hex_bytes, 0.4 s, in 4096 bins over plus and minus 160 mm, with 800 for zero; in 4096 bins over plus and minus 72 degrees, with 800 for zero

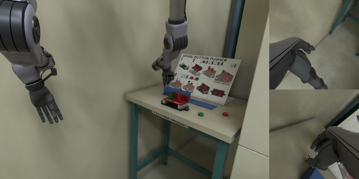R 235 337 1205, 0 100 0, 47 0 88, 26, tips 15 27 124, 22 67 125, 5 68 125, -11 40 66, -27 38 59. L -314 319 620, 48 79 -37, 28 -54 -79, 96, tips 15 12 123, 26 -105 124, 5 -106 125, -16 -106 122, -40 -102 103. Base. Camera 1253, 0 30 95, 100 -1 0

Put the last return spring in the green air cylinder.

8007E8905800800800BC2800800800800800800800800800800800800800800800800800800800800800000800800800800800800800800800800800800800800800800800800
